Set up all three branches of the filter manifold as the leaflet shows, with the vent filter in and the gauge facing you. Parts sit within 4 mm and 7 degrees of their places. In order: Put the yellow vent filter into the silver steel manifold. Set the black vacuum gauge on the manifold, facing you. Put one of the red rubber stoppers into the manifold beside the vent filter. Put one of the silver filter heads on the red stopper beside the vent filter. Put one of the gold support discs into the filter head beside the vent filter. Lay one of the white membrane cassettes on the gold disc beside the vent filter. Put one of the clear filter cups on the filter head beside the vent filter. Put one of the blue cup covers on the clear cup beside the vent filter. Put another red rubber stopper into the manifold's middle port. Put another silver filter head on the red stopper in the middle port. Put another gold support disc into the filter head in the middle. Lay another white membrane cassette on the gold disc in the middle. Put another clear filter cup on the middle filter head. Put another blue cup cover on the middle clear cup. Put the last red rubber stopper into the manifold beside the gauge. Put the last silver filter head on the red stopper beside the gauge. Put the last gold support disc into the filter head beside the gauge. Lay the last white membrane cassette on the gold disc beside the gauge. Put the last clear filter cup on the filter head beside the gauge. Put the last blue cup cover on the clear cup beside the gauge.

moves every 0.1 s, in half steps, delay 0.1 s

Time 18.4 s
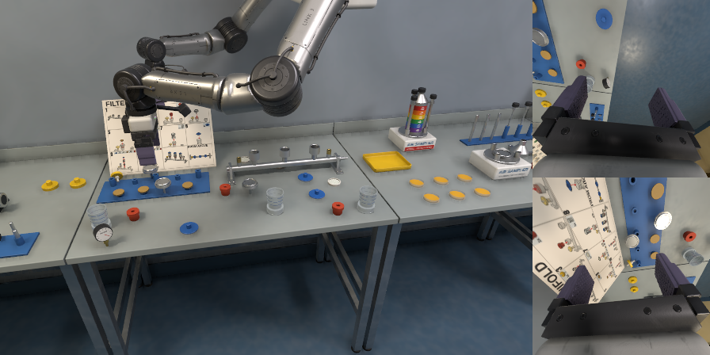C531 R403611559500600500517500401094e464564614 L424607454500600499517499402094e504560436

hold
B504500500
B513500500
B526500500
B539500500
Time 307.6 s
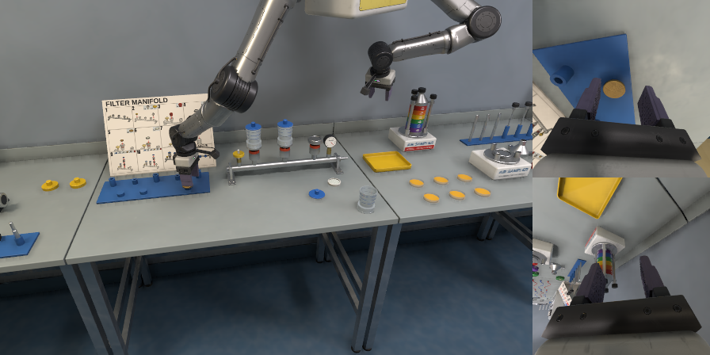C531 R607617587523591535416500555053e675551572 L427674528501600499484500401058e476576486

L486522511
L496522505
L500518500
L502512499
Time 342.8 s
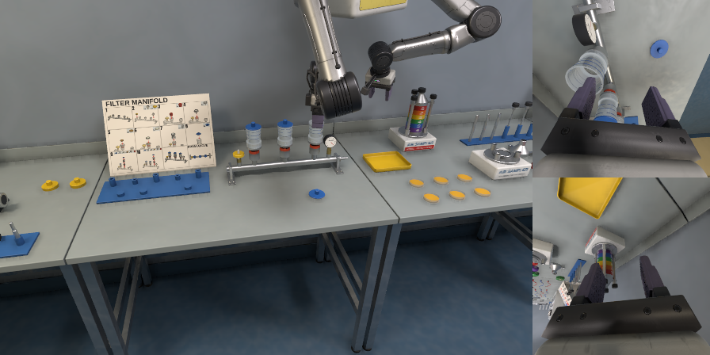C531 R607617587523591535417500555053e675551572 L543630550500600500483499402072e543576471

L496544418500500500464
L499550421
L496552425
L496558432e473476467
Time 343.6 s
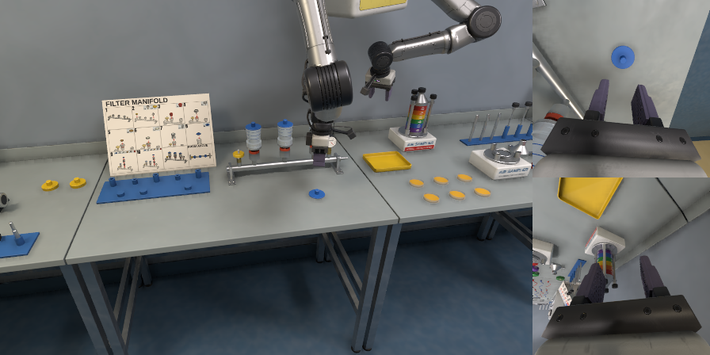C531 R607617587523591535417500555053e675551572 L542655521499600499483499402036e533565452

L499588498
L498578501
L500566500
L500550500
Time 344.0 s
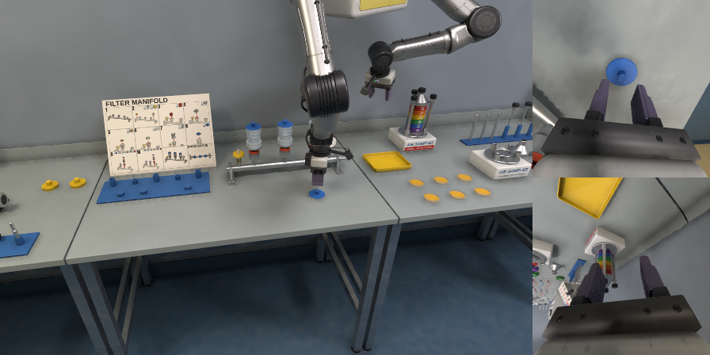C531 R607617587523591535417500555053e675551572 L542673521499600500483499402036e533571460

L498536501
L500524500e495510515
L500516500
L499512498
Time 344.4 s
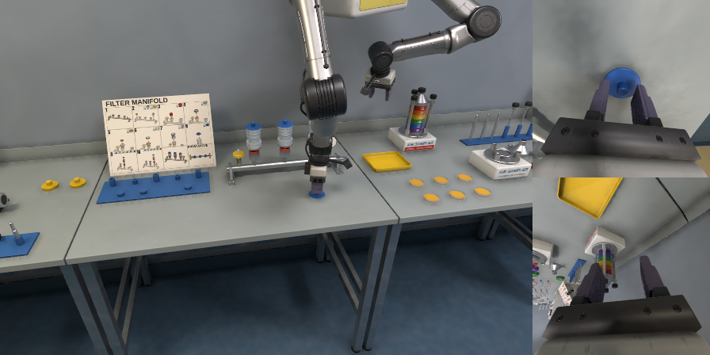C531 R607617587523591535416500555053e675551572 L542681521500600500483500402036e533575465

L499510498
hold
L500502500
hold
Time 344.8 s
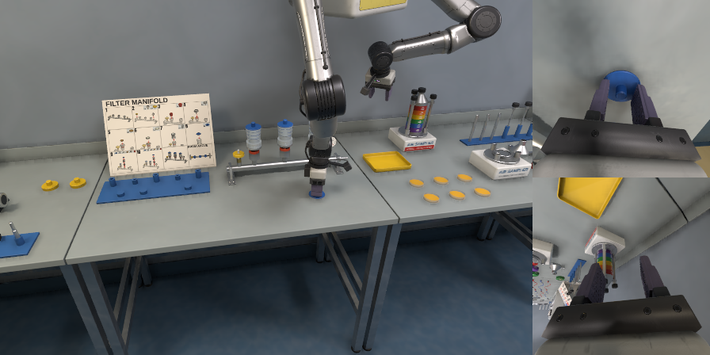C531 R607617587523591535417500555053e675551572 L542682521500600500483499402036e533576466

hold
L500502500500500500492
L500504500500500500464
hold
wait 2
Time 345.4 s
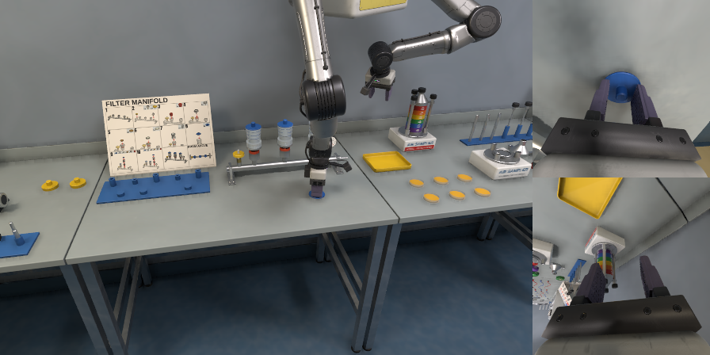C531 R607617587523591535417500555053e675551572 L542683521500600500483500402032e533576466

hold
hold
hold
hold
L500484500
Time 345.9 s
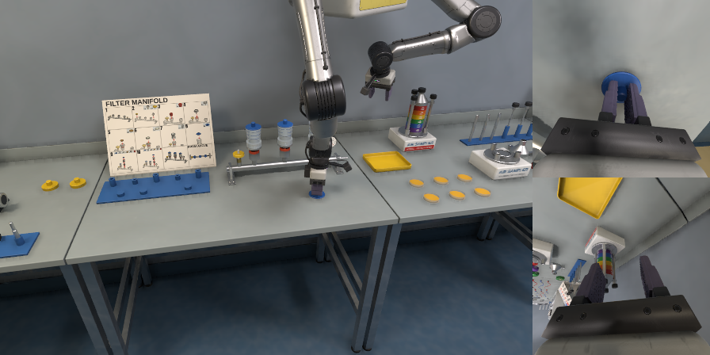C531 R607617587523591535417500555053e675551572 L542683521500600500483500402015e533576466

L500466500
L499448498
L498436501e495474465
L500424507
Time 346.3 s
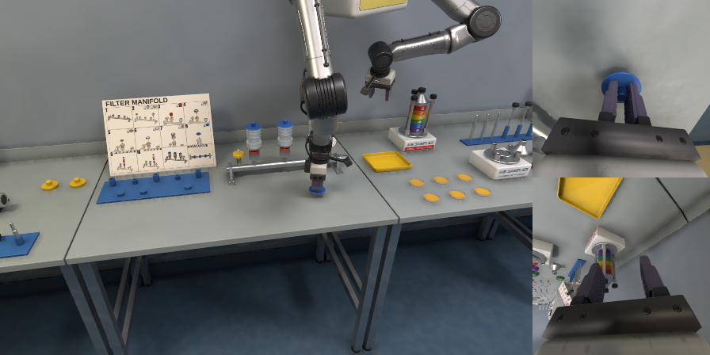C531 R607617587523591535417500555053e675551572 L542676521500600500483500402015e533573462

L501414513
L502408518e500476469
L501408521
L501412525
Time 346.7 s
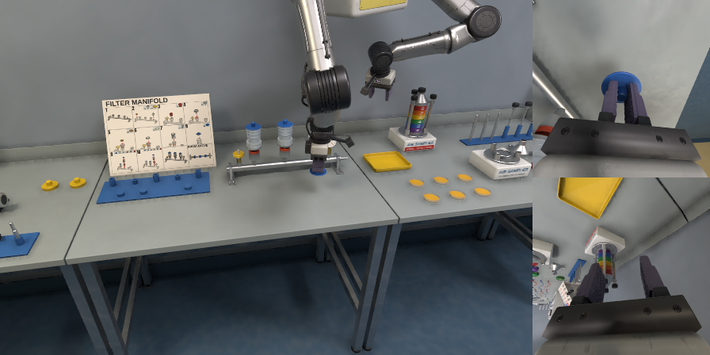C531 R607617587523591535417500555053e675551572 L542658523500600500483500402015e533567455

L504414530
L505420542e514502508
L505430553
L505440570
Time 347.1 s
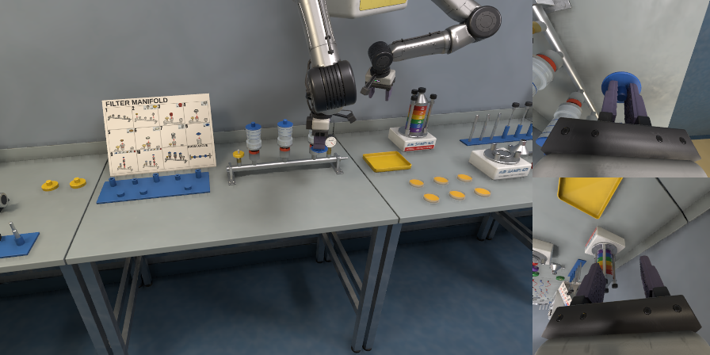C531 R607617587523591535416500555053e675551572 L543639530500600500483500402015e535565453

L507448580
L504460587
L503472589
L504488587e518544583
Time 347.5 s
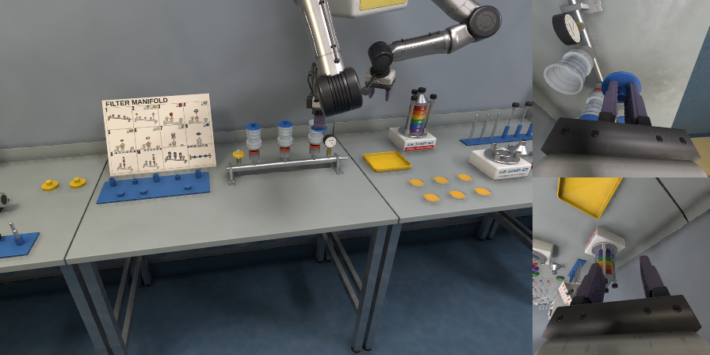C531 R607617587523591535416500555053e674551572 L544627546500600500483499402015e542573465

L503502578
L502508560
L502508541
L501508525
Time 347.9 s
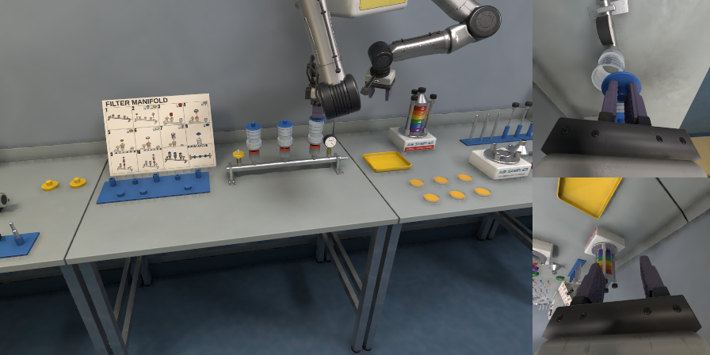C531 R607617588523591535416500555053e674551572 L544627563500600499483499402015e545581481

L499510514
L500510507
L499508503
hold
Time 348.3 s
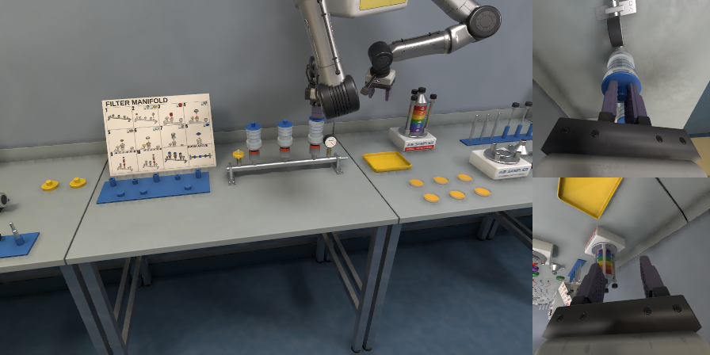C531 R607617587523591535417500555053e674551572 L544629567500600499483499402015e546582485

L499502498
hold
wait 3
L500502500
L500504500
